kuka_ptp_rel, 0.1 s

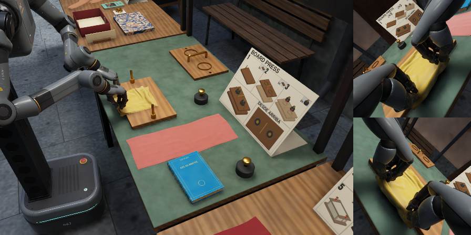R joints -14 47 -31 127 18 -50 19, 416 -188 69, 1 0 -100, 89 46 1, 0, tips 17 43 122, 24 55 125, 6 54 124, -13 48 120. L joints 31 25 -82 109 -3 -79 82, 401 -73 69, 0 0 -100, -98 21 0, 0, tips 16 -45 121, 24 -56 125, 6 -55 124, -13 -49 121. Torso joints 782. Base. Camera 377 -1291 899, 21 73 -65, 96 -29 -1

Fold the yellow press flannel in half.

R: PTP_REL {A1 -0.50, A2 -0.33, A3 -0.30, A4 -0.53, A5 -0.68, A6 0.75, A7 -0.09}
L: PTP_REL {A1 -0.49, A2 -0.07, A3 -0.48, A4 -0.53, A5 -0.73, A6 0.49, A7 0.43}
